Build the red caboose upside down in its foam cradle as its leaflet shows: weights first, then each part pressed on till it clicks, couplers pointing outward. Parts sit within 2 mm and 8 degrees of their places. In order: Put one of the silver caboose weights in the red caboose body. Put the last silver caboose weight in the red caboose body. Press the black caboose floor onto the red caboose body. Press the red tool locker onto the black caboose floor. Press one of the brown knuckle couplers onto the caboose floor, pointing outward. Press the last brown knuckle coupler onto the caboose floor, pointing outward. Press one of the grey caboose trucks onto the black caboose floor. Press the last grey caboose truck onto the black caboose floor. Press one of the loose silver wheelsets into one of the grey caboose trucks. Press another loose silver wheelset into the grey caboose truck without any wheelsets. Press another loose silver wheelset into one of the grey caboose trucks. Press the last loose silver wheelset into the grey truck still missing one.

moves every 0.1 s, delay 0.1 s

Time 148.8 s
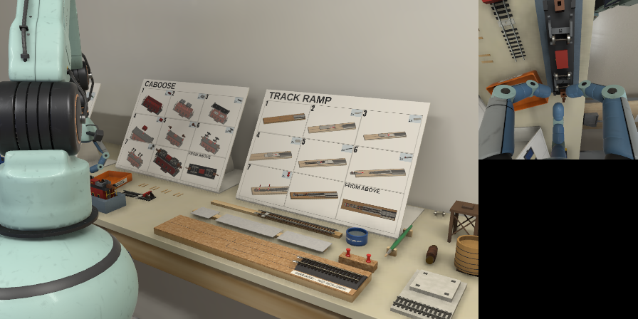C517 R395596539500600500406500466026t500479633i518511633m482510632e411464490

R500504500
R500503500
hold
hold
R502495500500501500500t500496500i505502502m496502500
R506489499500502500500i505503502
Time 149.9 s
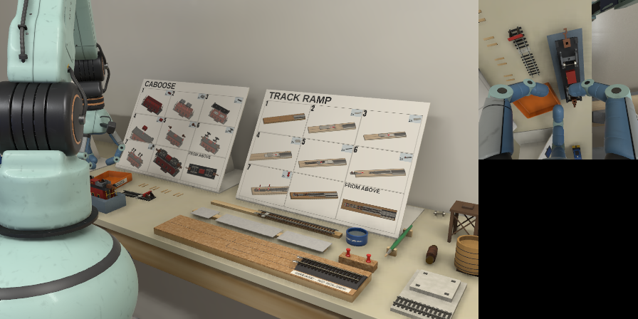C517 R412588536500600500401500483034t500475633i522513633m478512632e420458482

R549489489500516499500
R549491488499516500500
R549491488499517500500
R550491489500518499500
R550491489500518499500
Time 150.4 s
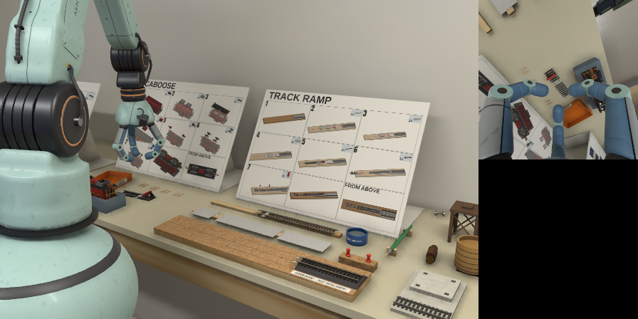C517 R439583530499600500401499515034t500475633i522513633m478512632e431454474

R549491488499518499500
R550491488499519499500
R550491489500519499500
R550491489500519499500
R550491488500519499500
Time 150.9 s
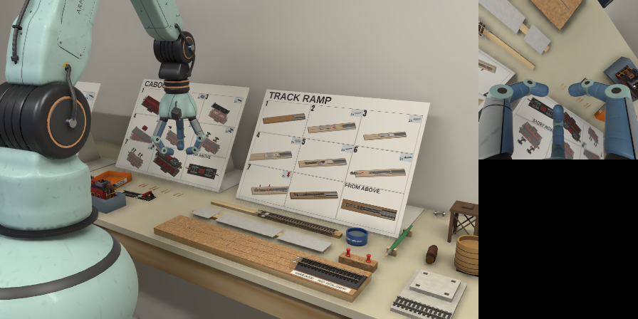C517 R467578523499600500413499549034t500475633i522513633m478512632e440454469

R549491489500518499500
R550491489500517499500
R551491489499517499500
R550493489499517499500
R550494488500516499500
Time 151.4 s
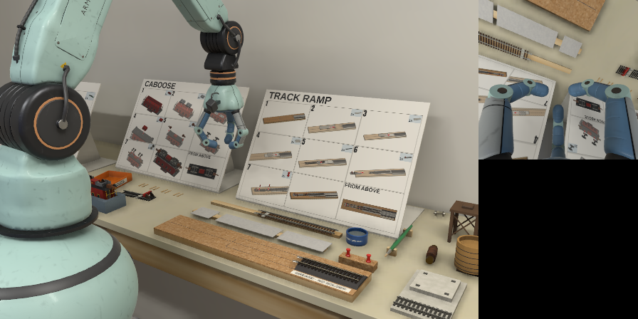C517 R494573518499600500434500575034t500475633i522513633m478512632e450456467

R547496488500515500500
R544497489500513499500
R537501492500510499500
R529505494500508499500
R519508496500506499500
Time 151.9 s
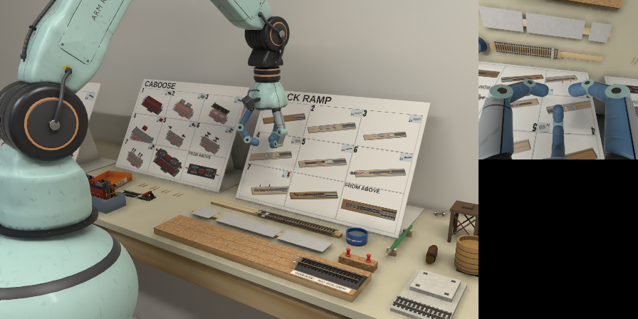C517 R516573513499600500452499588034t500475633i522513633m478512632e460461468

R511510497500504499500
hold
R500502500
hold
hold
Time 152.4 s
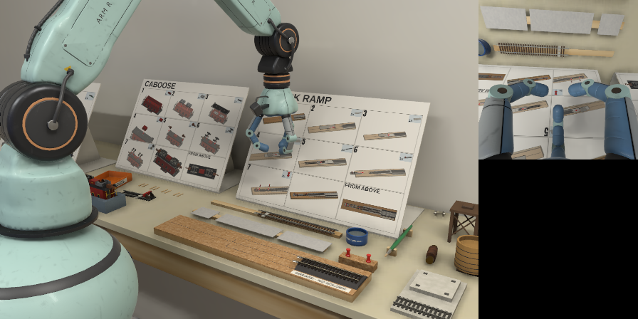C517 R519575512500600500455500589034t500475633i522513633m478512632e463463469

hold
B500498500
B500495500
B500491500
B500488500
B500484500
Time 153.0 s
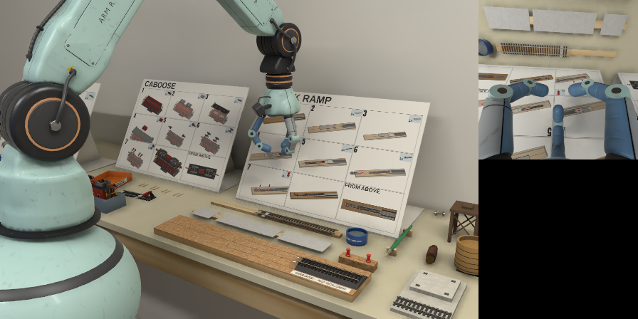C517 R521575510500600500455500589034t500475633i522513633m478512632e465463466

B500481500
B499478500
B499475499
B500472499
B500470500
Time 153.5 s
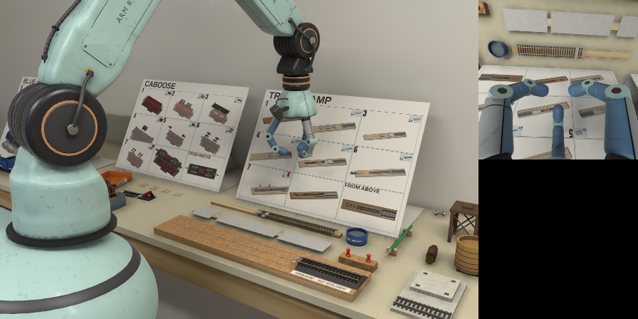C517 R531575502500600500455500589034t500475633i522513633m478512632e475463459

B500468500
B500466500
B499465499
B499464499
B500463500
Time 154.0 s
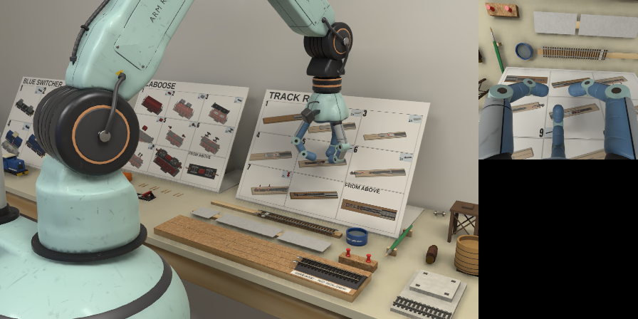C517 R546575490500600500455500589034t500475633i522513633m478512632e490463447

B500462500
B499461500
B499461499
B500462499
B500464500
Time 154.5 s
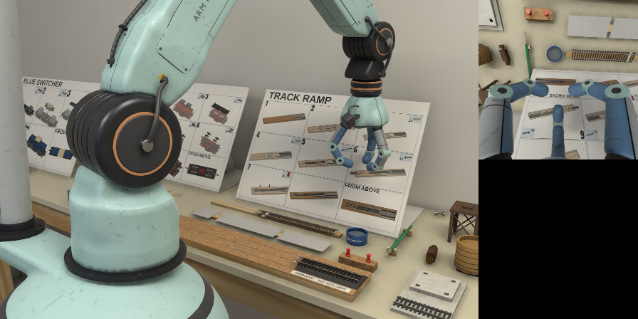C517 R563575477500600500455500590034t500475633i522513633m478512632e507463434

B500464500
B499465500
B499467499
B500469499
B500472500
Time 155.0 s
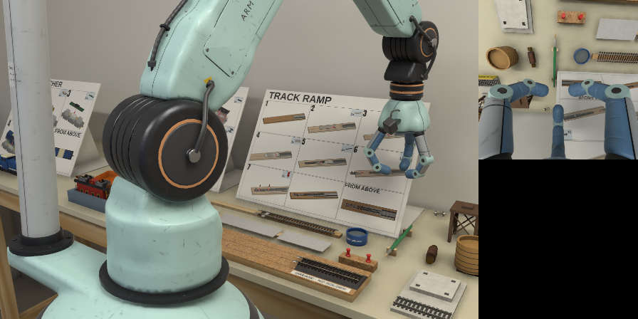C517 R578575465500600500456500590034t500475633i522513633m478512632e522463422

B500474500
B500477500
B500480500
B499483500
B499487500
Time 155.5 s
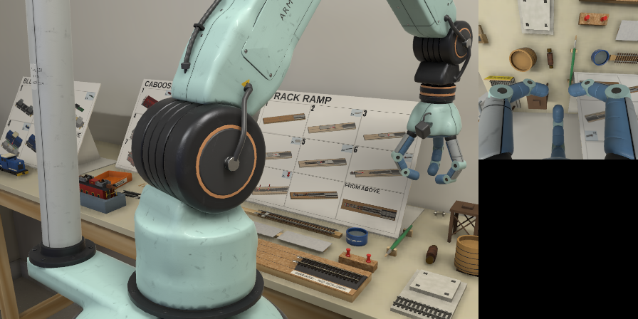C517 R587575458500600500456500590034t500475633i522513633m478512632e531463415

B500490500
B500494500
R500500501 B500497500
hold
hold
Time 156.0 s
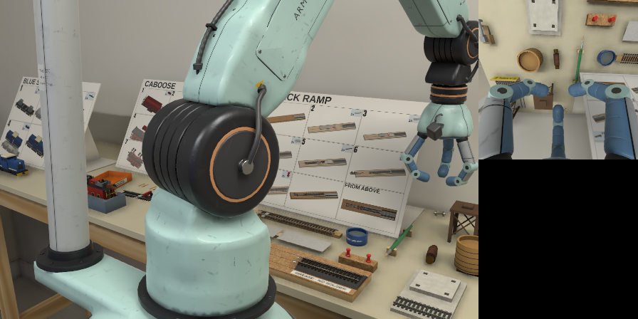C517 R590575456500600500456500590034t500475633i522513633m478512632e533463413

hold
hold
Rt500505500i498499501m502499501
Rt500502502m497502502
Rt500502502i497498499m496502502
Rt500506498i496498498m496502502
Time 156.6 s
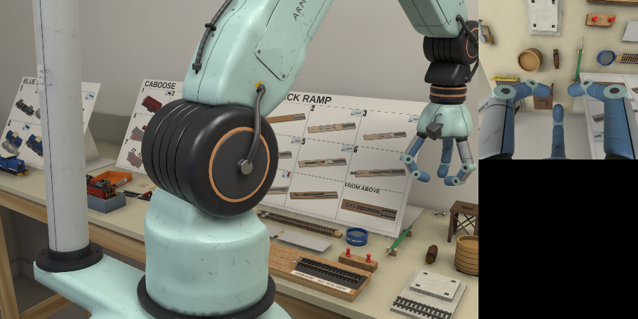C517 R590575456500600500456500590033t500478635i520512634m477513634e533463413

Rt500506498i496498498m496502502
Rt500506498i496498498m496502502
Rt500506498i496498498m496503502
Rt500506498i496498498m496503502
Rt500506497i497498497m496503501
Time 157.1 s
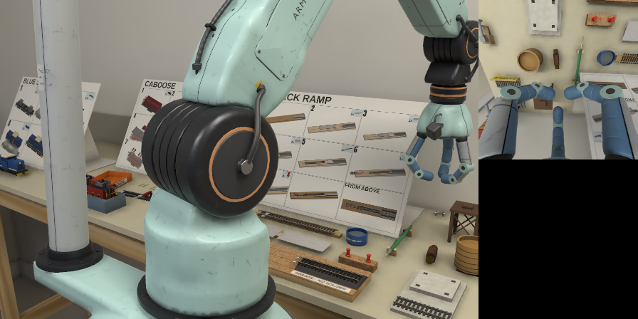C517 R590575456500600500456500590026t500488631i515509630m471517637e533463413

Rt500505497i497498497m496502501
Rt500505497i497498497m496502501
Rt500505497i497498497m496502501
R500500501t500490503i508504505m513493495
R503499504501500499500t500483505i509505506m514492494
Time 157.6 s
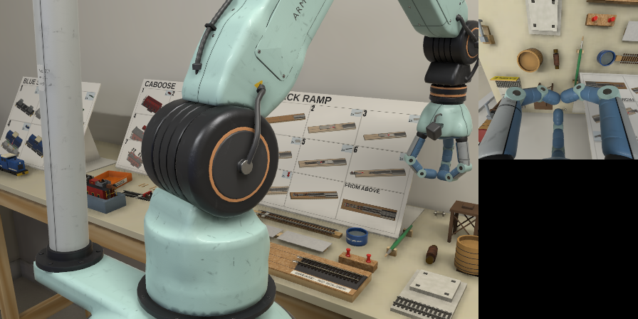C517 R590575456500600500456500590023t500492628i512507628m469518638e533463413

R506499509503499498500
R510502516505498497500
R514506522507498495500
R519512527510497493500
R522517531513497492500
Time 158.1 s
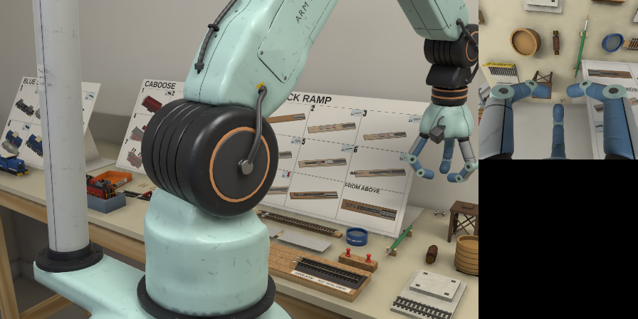C517 R596578466507599512452493588030t500478632i520511633m480512633e536466415

R525521531516496490500
R527523530518495489500
R526521527515496491500
R522518526511498493500
R515516525508499495500
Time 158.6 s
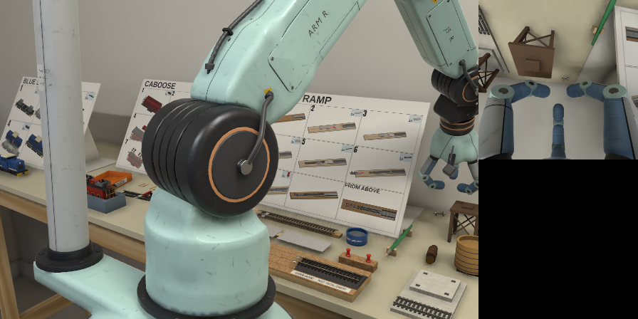C517 R610589484520590538444478580030t500478632i520511633m480512632e545475421

R508514521505499497500
R502512515503499498500
R498510508
R498506503
hold
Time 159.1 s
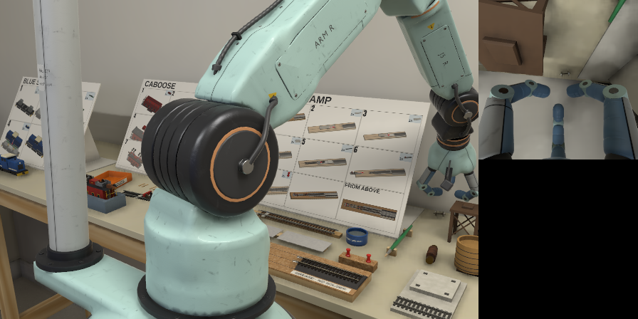C517 R611595491522588543442476578030t500478632i520511633m480512632e547481425

hold
hold
Rt500509505i493496502m507496502
Rm509495499
Rt500511503i493496502m512493491
Rt500511500i493496502m512493491
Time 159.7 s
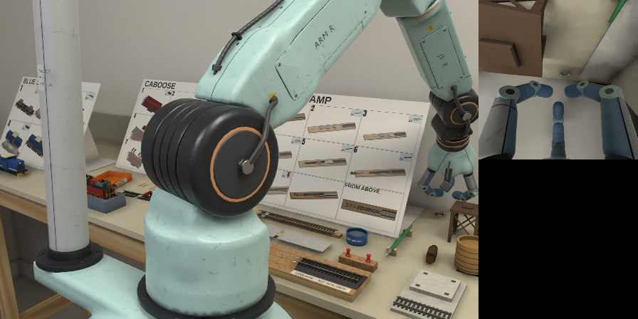C517 R611595491522588543442476578015t500485637i514508635m487508633e547481425

Rt500508500i493496501m511493490
Rt500504501i493496501m510494489
Rt500501501i494497501m510494488
Rt500500502i497498502m509495488
Ri499499503m508496489
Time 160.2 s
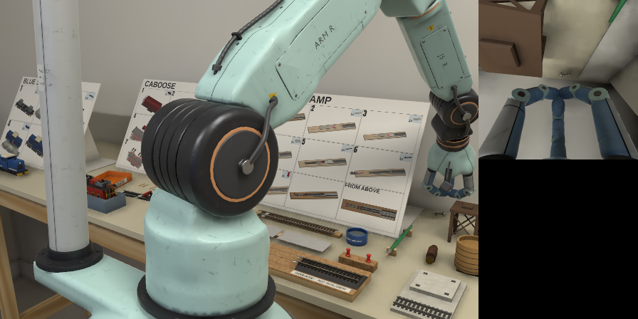C517 R611595491522588543442476578000t500493639i507504638m503498615e547481425

Rt500500501i501500504m507496490
Ri502501504m506496491
Ri503502504m506496492
R500500501i503502504m506496492
R503500504m505497493
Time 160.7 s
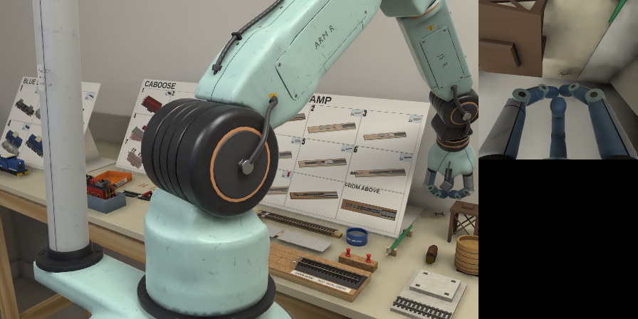C517 R611595491522588543443476578007t500493640i510506645m514492601e547481425

R506502508500499499500
R509507515501497498500
R509513522501496498500
R503518523501495498500
R496518521501495497500
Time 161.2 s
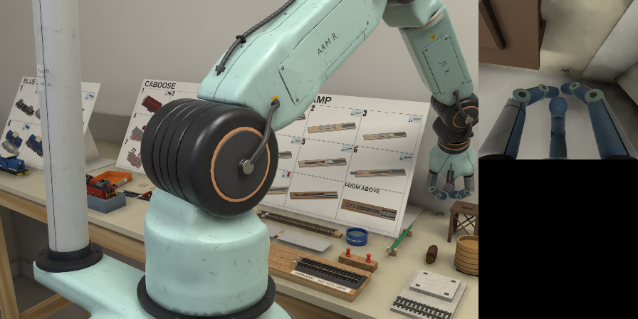C517 R614599499522587544438477575011t500493640i512507647m518490595e551489429

R495515514501496498500
R497512507501498499500
R498507502500499499500
hold
hold
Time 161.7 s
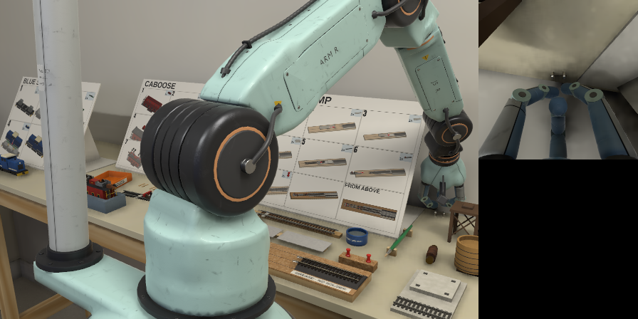C517 R612605504522586546434478572011t500493640i512507647m518490595e551493432

hold
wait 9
Rt500504500
hold
hold
hold
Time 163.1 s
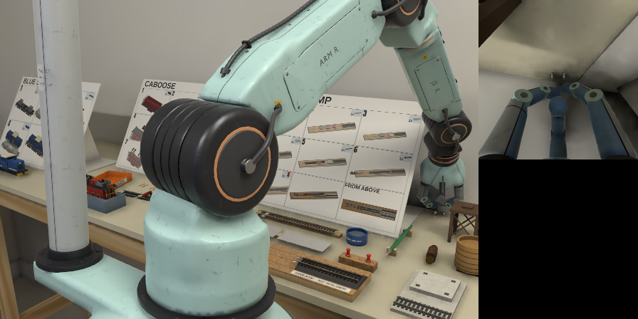C517 R612605504522586546434478572009t500496640i512507647m518490595e551493432

hold
hold
hold
hold
hold
Rt500496500
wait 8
Rt500519490
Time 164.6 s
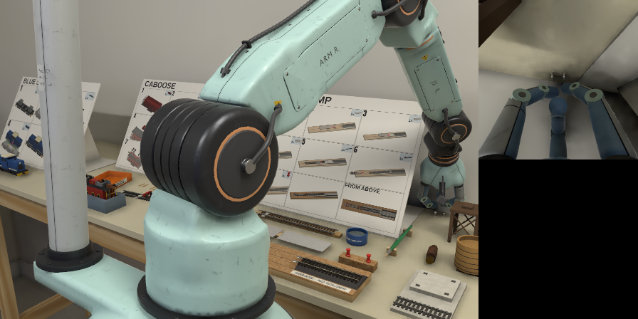C517 R612605504522586546434478572011t500493640i512507647m518490595e551493432

Rt500521487
Rt500520484
Rt500518482
Rt500514483
Rt500512485
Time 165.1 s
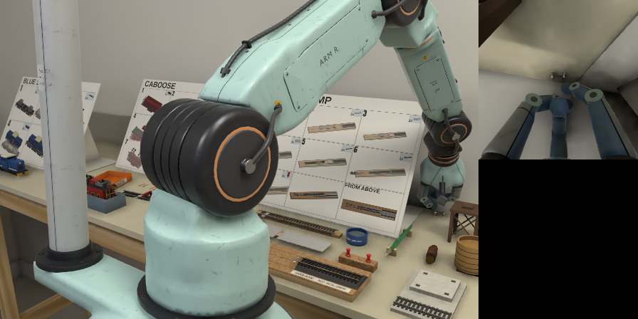C517 R612605504522586546434478572019t500518623i512507647m518491594e551493432

hold
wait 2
R502499497501505503500
R503498494502511507500
R505498491503517510500
R507499489503521513500
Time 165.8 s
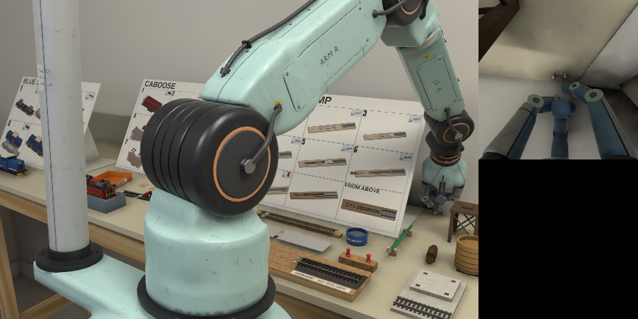C517 R613605502521587545444473578019t500519621i512507647m518492593e552492431

R509500488503525515500
R511501489503527515500
R511502491503528515500
R511503493503529516500
R508502495502529515500
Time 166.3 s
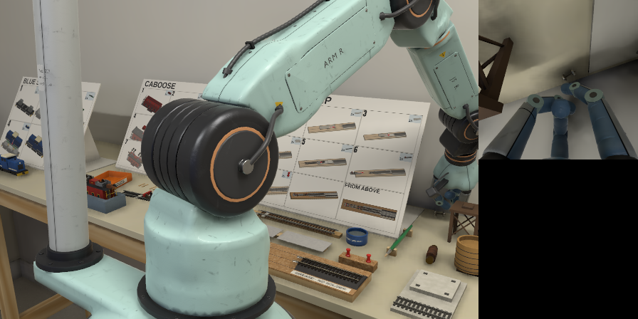C517 R619605496517590540497460591019t500519621i512507647m518492593e555495429

R505500497501529514500
R500499500502529512500
R495499502503528510500
R491500504504526509500
R489501505505522507500
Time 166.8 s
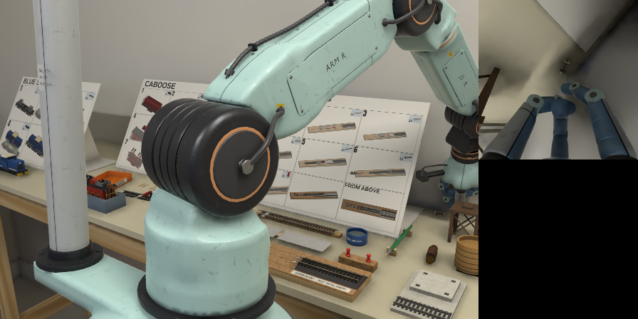C517 R619605496516592535553462576019t500519621i512507647m518492593e554496430

R487503506506519505500
R487503507506516504500
R489503506504512503500
R492502504503508502500
R496501502502504501500
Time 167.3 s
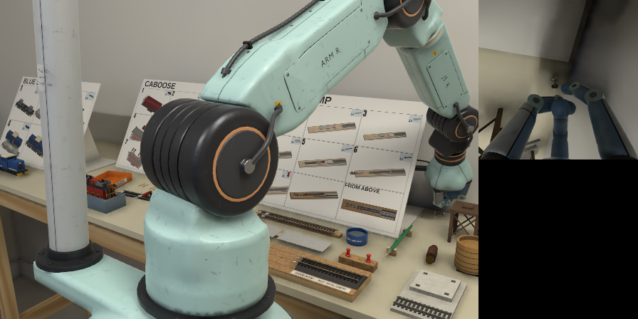C517 R613607499519591538576462552019t500519621i512507647m518492593e551493432

R499501501
hold
hold
hold
R500502500
R500504500500499499500
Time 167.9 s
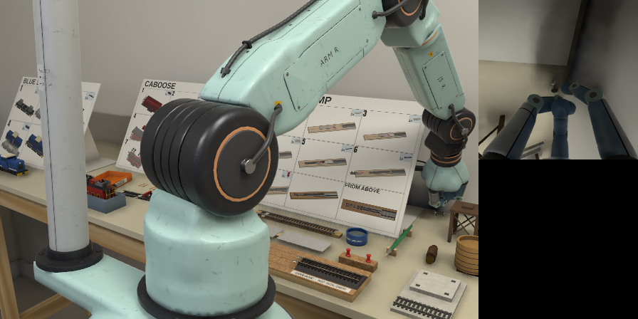C517 R612607499520590538578462550019t500519621i512507647m518492593e551493432

R500506500
R500506500
R500505500
R500504500
hold
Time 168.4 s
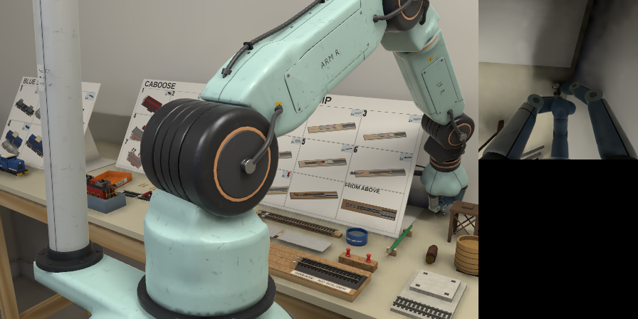C517 R612610499520590538577461551019t500519621i512507647m518492593e552495433

R500501500
R500501499499500501500
R500501498497500502500
R499500497496499503500i500499499
R499500497496499504500
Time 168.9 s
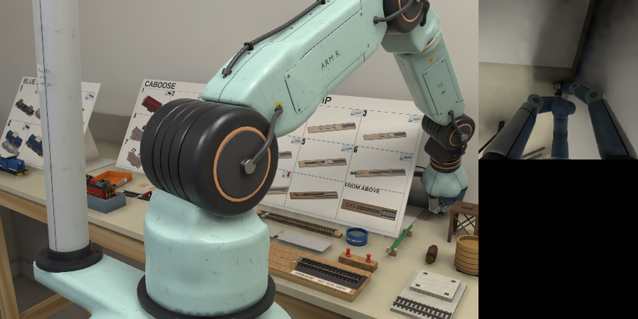C517 R612610498518592535578465552020t500519621i512508647m518492593e552496433

R499500496495499504500i499497498
R499500495494498504500
R499500496494498505500
R500499496494498505500i500499501
R500499495495499505500i500499502
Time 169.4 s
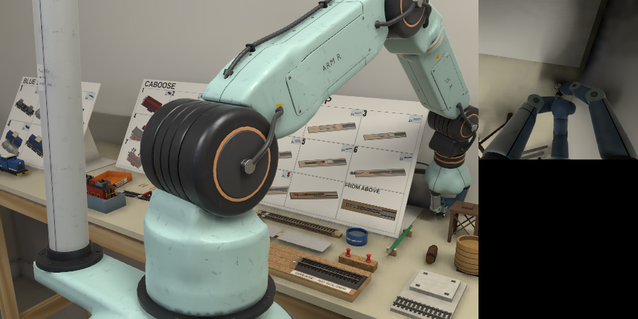C517 R611610496510596527579476557019t500519621i511506645m518492593e553498433

R499500495495499504500i500500502
R499500496495499504500i499501501
R499501496495499504500i498500499
R500501496496499503500i497498497
R500501497497499502500i496497496
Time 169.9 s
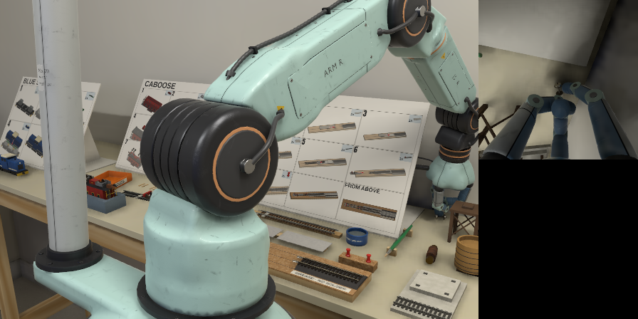C517 R611610493502598518579487560020t500519621i512508648m518492593e555501434

R500501499498499502500i497496496
R500500500i500499499
Ri502501502
R500499500i503502503
hold
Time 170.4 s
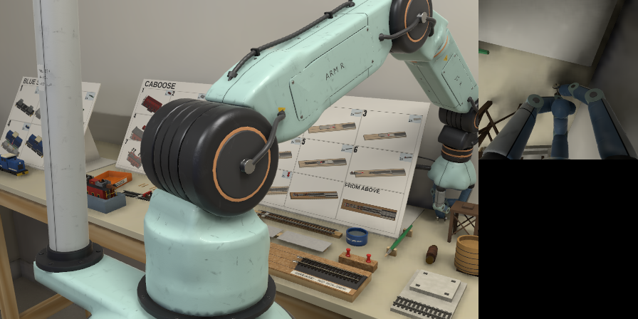C517 R611610493500599516578490561019t500519621i511506646m518492593e555502434

Ri501501501
Ri501501501
R500500499499500500500i501502501
R499500498497499500500
R499500497496499501500
R499500496496499502500
R499500496496499502500i499499499
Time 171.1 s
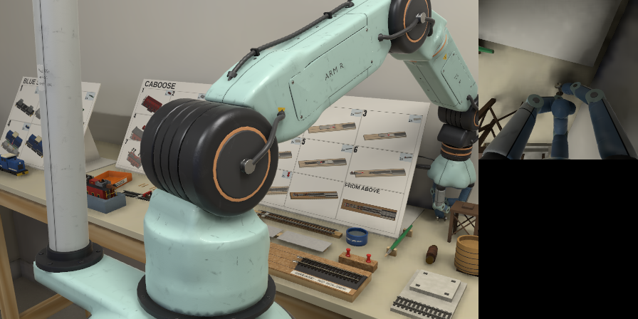C517 R611609491499599512578493562020t500519621i512508647m518492593e555503435

R500500495495499501500i499497499
R499500495495499501500
R499500496495499502500i500499500
R499500495495499502500
R499500495495498501500i500501500
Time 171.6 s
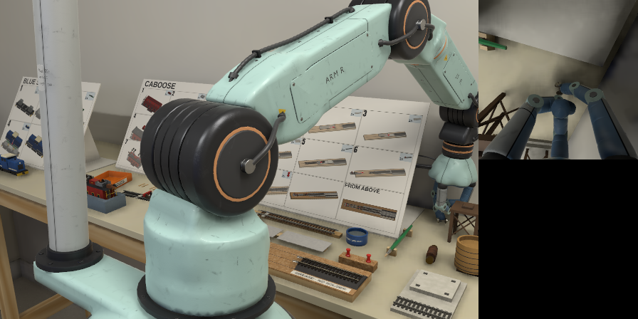C517 R610609489496600503577501564019t500519621i512506646m518492593e556506436

R499500495495498501500
R499500496495499502500i500502500
R500500496495499502500
R500500496496499501500i500501501
R500500497497500501500i500499501
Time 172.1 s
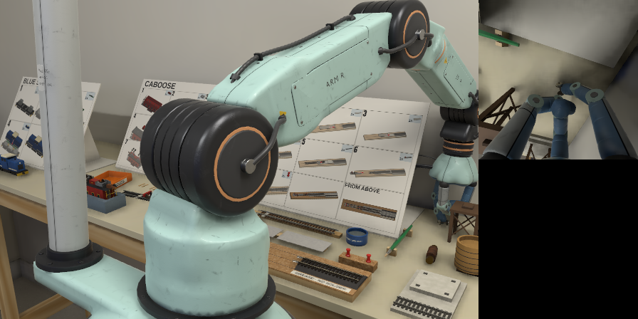C517 R610609486493600494575509566020t500519621i512508646m518492593e556509437

R500501498498500501500i500498501
R500501499i500496500
R499501499499499500500
R500500500i501497499
R500499502
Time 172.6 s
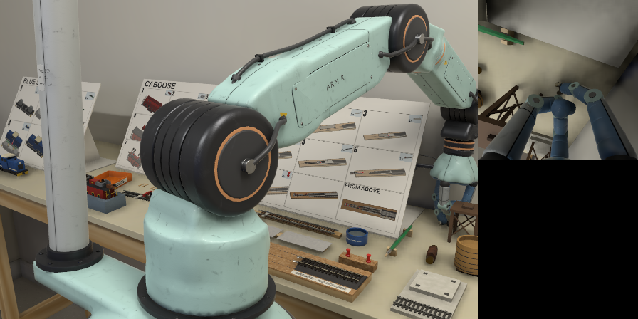C517 R610609485493599491574511566018t500519621i511505647m518492593e556510437

R500497502i501501499
R500495502i500502500
R501494502i500503500
R501494501i500502501
hold
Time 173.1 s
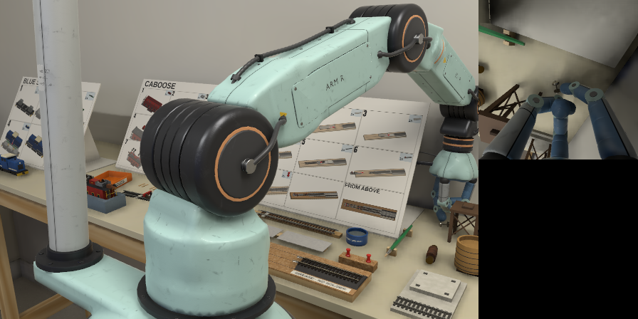C517 R610607486493599491574511566019t500519621i512506646m518492593e556510438

R500499500
hold
hold
R502493499503508502500t500504493i496498496m497499513
R505486499506516503500t500478509i501501486m475514534
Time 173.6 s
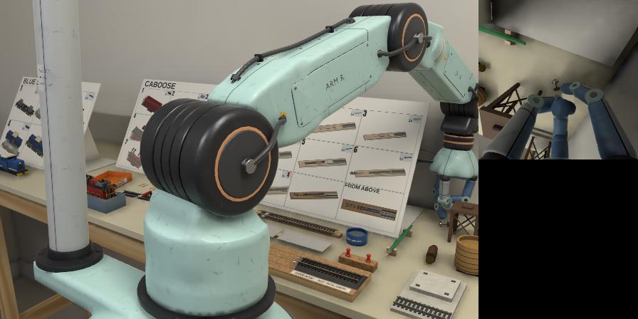C517 R610605486491599493577511563019t500519621i511506646m519492594e556509437

R508481497508519505500t500457511i511506487m462521538
R509479497510518506500m465519532
R511479497510512506500m479511514
R511481496509503506500t500493500m488506505
R509486495508490503500
